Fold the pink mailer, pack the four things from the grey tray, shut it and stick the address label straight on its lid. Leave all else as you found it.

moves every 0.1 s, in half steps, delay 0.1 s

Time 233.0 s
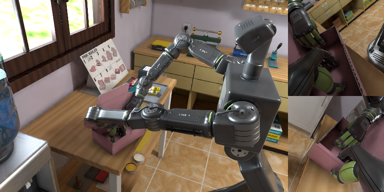C531 R495694508497600497441496419004t515539624i521558625m504557625r487555622l473555609e557596554 L477699475516599493443503418050t515486625i521421626m504421625r487420622l473418609e518631433

B501497500
B505488500
B510475500
B514462500
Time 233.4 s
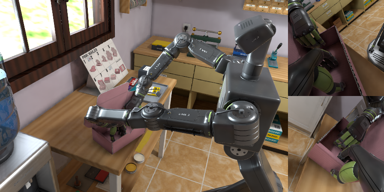C531 R494694510497600498441496419004t515539624i521558625m504557625r487555622l473555609e557596556 L477699477516599494443504418050t515486625i521421626m504421625r487420622l473418609e518631436

B518453499
B520449499
B519450500
B516455500
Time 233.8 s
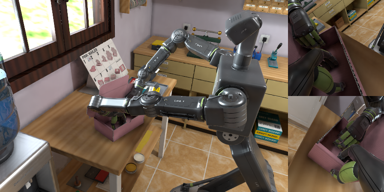C531 R492695534497600497441495419004t515539624i520558625m504557625r487555622l473555609e556596577 L475699501516599493443503418050t515486625i521421626m504421625r487420622l473418609e516631456

Rt501522490 B513465500
B508478500
hold
hold
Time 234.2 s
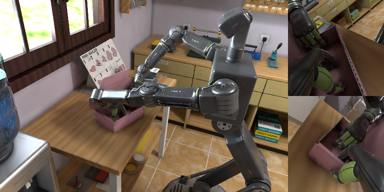C531 R491695548497600497441495419004t515539624i520558625m504557625r487555622l473555609e554595593 L474699516516599493443503418050t515486625i521421626m504421625r487420622l473418609e515631472

hold
hold
hold
hold
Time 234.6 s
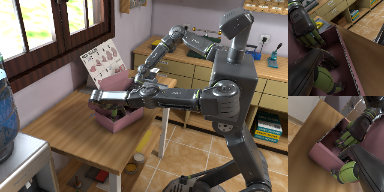C531 R492694546497600497441496419004t515539624i520558625m504557625r487555622l473555609e554596593 L474699514516599494443504418050t515485625i521421626m504421625r487420622l473418609e515631472

hold
hold
hold
R501498498500498500500 L503498495500498500500e479514448
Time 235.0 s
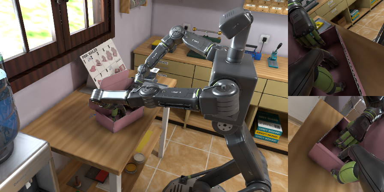C531 R492695547497600497441496419004t515539624i520558625m504557625r487555622l473555609e554596593 L474699514516599493443503418050t515485625i521421626m504421625r487420622l473418609e515631472

R500498500500494500500 L509496495500494500500
R498498501500490500500 L518496489500490500500e470526392
R498496501500488500500t500522491 L521494488502486499500
R498498501500486500500e499518502 L521492492502484499500
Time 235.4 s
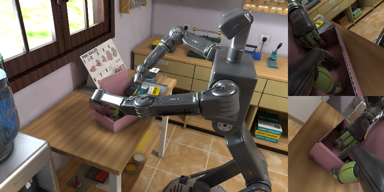C531 R491694547496600497446495416004t516539624i520558625m504557624r488555622l473555609e555597594 L476699514516599494447503415050t515485625i521421626m504421625r487420622l473418609e509635456

R498498501500486500500 L519494492500484500500
R498498501500486500500e496522501 L515494494500484500500
R496498501500486500500 L515496494502484499500
R496498499500486500500e495520497 L514500492502486499500
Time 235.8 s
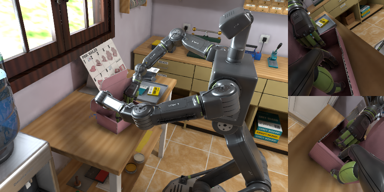C531 R490694548497600496455495411004t515539624i520558625m504557624r488554621l473555609e554600594 L479698513516599496458503409050t515485625i521421626m504421625r487420622l473418609e508638442

R495498497500486500500 L514500492500486500500
R496496499502486499500e495524497 L515498494500484500500
R495496497500484500500 L515496494502484499500
R497498497500484500500t499522491i500485494r500498499 L517498493500486500500e502498470
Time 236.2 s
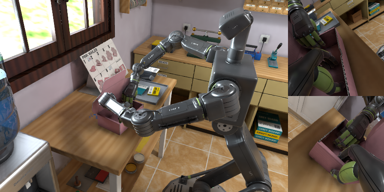C531 R489694548497600496464496407004t515538624i520558625m504557624r488554621l473555609e554604594 L482699511517599498468503405050t515485625i521421626m504421625r487420622l473418609e508639434

R497496497500486500500e491518492 L515496494500486500500
R498498499500488500500 L513498494500488500500
R499498498500492500500 L511500495502490499500
R499498498 L506496498
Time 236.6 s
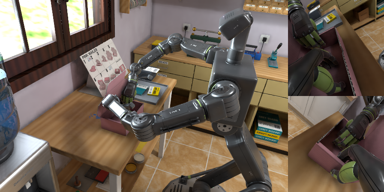C531 R488694547498600496474495404004t515538624i522558625m504557625r487555622l473555609e553607593 L484698510517599500478503403050t515485625i521421626m504421625r487420622l473418609e509639427

R501498498500498500500 L504498499500498500500
R502498499
hold
hold
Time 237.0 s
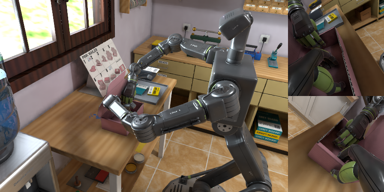C531 R487694547498600496475495403004t515538624i522558625m504557625r487555622l473555609e552608593 L485699510517599500480504402050t515485625i521421626m504421625r487420622l473418609e509640426

hold
L505498509498504499500
L509500516498506499500
L508504514e502496527
L503508503
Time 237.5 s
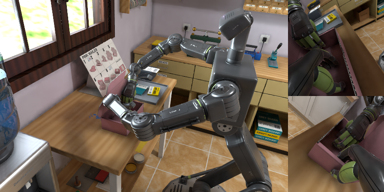C531 R487694547498600496475495403004t515538624i522558625m504557625r487555622l473555609e552608593 L485699512518598499477503403050t515485625i521421626m504421625r487420622l473418609e509639429

L500508500500500500500
L501512498
hold
Rm501494497 L501512496
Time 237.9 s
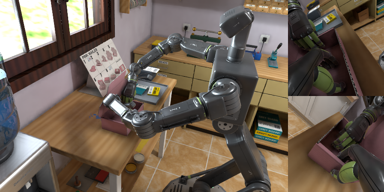C531 R487694547497600496475495403004t515538624i522558625m504557625r487555622l473555609e552607592 L486699513518598499477503403050t515486625i521421626m504422625r487420622l473418609e509639430

Lm499498501
hold
Rt499517494i499489496m500496498r501498499
Rt500506498i500496498m500499499r500499500
Rt500499500i500501500m500501500r500501500l500501500
Rt500497500i500503500m500503500r500503500l500504500 Lm499497502
Rt500496500i500505500m500505500r500504500l500506500
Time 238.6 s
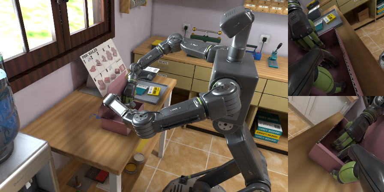C531 R488694547498600496475495403007t515536624i522559625m504558625r487556622l473555609e552608592 L485699513517598499477503403050t516486625i521421626m504422625r487420622l473418609e509639431

Rt500488500i500511500m500512501r500511500l500514500
Rt500490500i500508500m500508501r500511500l499511500 L503512495
Rt500494500l500508500 Lt499499499
Ri499500500 Lm499496501
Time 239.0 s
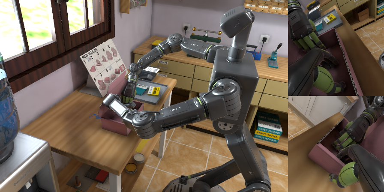C531 R488694547498600496475495403028t515526624i522569625m504568625r487567622l472569609e552608592 L485699513517598499477503403050t515486625i521421626m504422625r487420622l473418609e509639431

hold
R502494499502502499500 Lt499499500
R512474497504512499500e515478514 Lm499496502
R521452494504520501500e529458527
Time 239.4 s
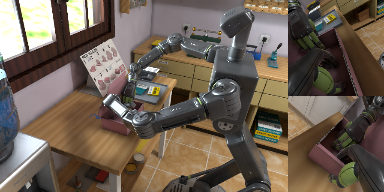C531 R488694547498600497473496404028t515525624i521568625m504568625r487569622l473570609e552607592 L485699513518598499477504403050t515486624i521421626m504421625r487420622l473418609e509639430

R527438492507526504500e536444529
R525436493507526504500 Lm499495502
R518450499503516503500e525456514 Lt499500501
R511470509
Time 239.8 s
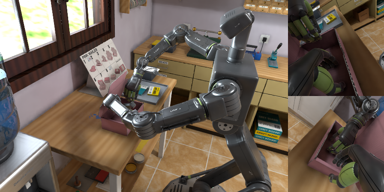C531 R493681546495600502457499410028t515525624i521568625m504568625r487569622l473570609e559595598 L485699513517598499477504403050t515486624i521421626m504421625r487420622l473418609e509640430

R508490514 Lt499500501
R506502515
R505508509
R503510503
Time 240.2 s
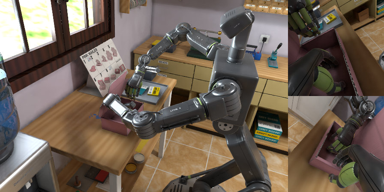C531 R495680549495600502456499410028t515525624i521568625m504568625r487569622l473570609e562593600 L485699513518598499477503403049t515485625i521421626m504421625r487420622l473418609e509639430

R502508499 Lt499501500m499495502
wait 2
Lm499494502
hold
R500504500
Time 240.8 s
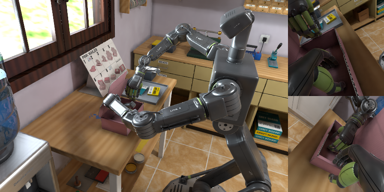C531 R495681549495600502456499410028t515525624i521568625m504568625r487569622l473570609e562594601 L485699513517598499477503403049t515485625i521421626m504421625r487420622l473418609e509639430

R500508500 Lt499501500
R502512499m500501500 Lt499501499
R502516501502500499500 Lt499502499
R502518501 Lm500494501
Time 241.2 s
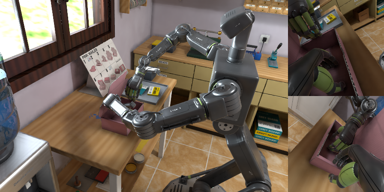C531 R494682549494600501456499410027t515525624i521568625m504566624r487569622l473570609e562595601 L485699513517598499477503403050t515485624i521421626m504421625r487420622l473418609e509639430

R503518503m500504503
Lm500494502
Ri501500500m499506504 Lt500501501
Rm499507505
hold
Rm499508506
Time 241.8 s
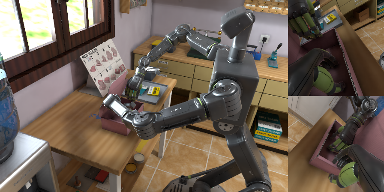C531 R494682548493600501456498410026t515525624i522568625m504565623r487569622l473570609e561595600 L485699513517599499477503403050t515485624i521421626m504420625r487420622l473418609e509639430

R506520507m499509506
R507524510i499500500m499510506
R508528512m499511506
R508530512m499511506 Lt501501500
R508532512m499512507
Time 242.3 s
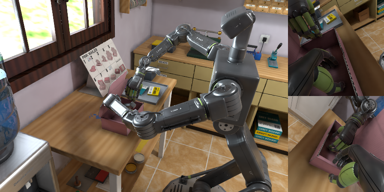C531 R494682549493600501456498410027t515525624i521569626m504566623r487569622l473570609e562596601 L485699513517599500477503403050t514485624i521421626m504420625r487420622l473418609e509639431

Ri500499500 Lt501502500
Rm499512507
Ri500498500m499513507
R505530509
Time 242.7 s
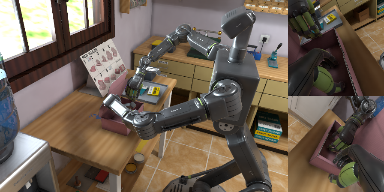C531 R495682549492600501456497410028t515525624i521570626m504567624r487569622l473570609e562596601 L485699513517599500477504403050t514485624i521421626m504420625r487420622l473418609e509639431

R504518505 Lm500495501
R505504503m498513507 Lt502502500
R507492502i500498499e502492501
R510484505i500500499
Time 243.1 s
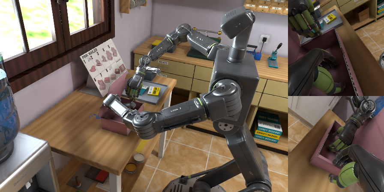C531 R495681549494600501456498410028t515525624i521568626m504570628r487569622l473570609e563595601 L485699513517598499477503403051t515486624i521421626m504421625r487420622l473418609e509639431

R512484507496506495500i500501500m499508502
R514486511491512492500m501494496 Lm499494502
R514488521486516487500m502490495 Lm498495502
R514486527483522484500 Lm498495502
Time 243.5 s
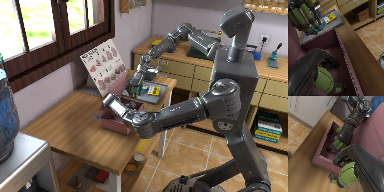C531 R497678551498600498451497413031t515525624i521568625m503574628r487569622l473570609e566594604 L485699513517598499477503403051t516486624i521421626m504421625r487420622l473418609e509639431

R513488532481524485500m500496498 Lt500500501
R511488530481524485500m500498499
R510488528480524483500
R509486524480524483500
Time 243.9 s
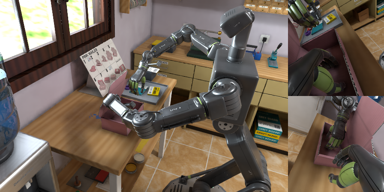C531 R500676558508598483436492424028t515525624i521568625m504569625r487569622l473570609e572597608 L485699513517598499477503403051t515486625i521421626m504421625r487420622l473418609e509639431

R509486522480524483500
R506486521481524485500 Lt501500500
R504486522478524488500
R504488520474524491500 Lt501500499
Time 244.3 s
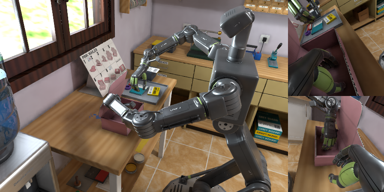C531 R502673562515593466422490438028t515525624i521568625m504568625r487569622l473570609e577599611 L485699513517598499477503403051t515486625i521421626m504421625r487420622l473418609e509639431

R500488521475524493500 Lm500495502
R494486521474522495500
R490486522474522495500 Lt500499500
R488486522474522495500 Lm499494502
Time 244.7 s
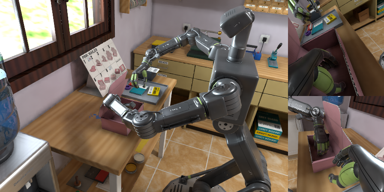C531 R501670566512583446412484455028t515525624i521568625m504568625r487569622l473570609e582603615 L485699513517598500477504403051t516486624i521421626m504421625r487420622l473418609e509639430

R484486523474522495500
R480486523474522495500
R476486519474522495500
R474486518474522495500 Lt499499500
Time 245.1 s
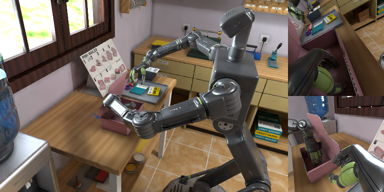C531 R497666571505570429405480474028t515525624i521568625m504568625r487569622l473570609e585608616 L485699513517598500477504403051t515486624i521421626m504421625r487420622l473418609e509639430

R470486517472524496500
R463484515472524498500
R438480510473522502500 Lt499498501
R414478504474520505500
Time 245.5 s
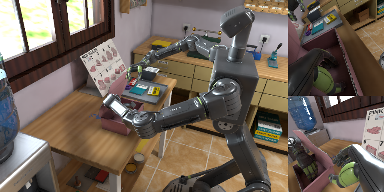C531 R489663574493554416402480495028t515525624i521568625m504568625r487569622l473570609e584613616 L485699513517598500477504403051t515486624i521421626m504421625r487420622l473418609e509639430

R407480496475520507500
R416484489477520507500 Lt499499500m500494502
R441492476483514505500
R464496463488506503500
